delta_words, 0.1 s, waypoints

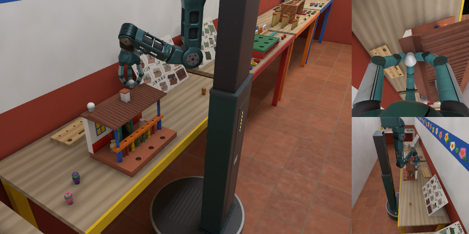R -195 536 1159, -1 100 0, 22 0 -98, 22, tips 0 -20 152, 17 10 152, -16 9 152. Base. Camera 774, 0 53 85, 100 0 0

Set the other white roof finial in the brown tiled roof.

R right 0 tipaway 0 open 6t500496501i503502500m497502501 B500500500
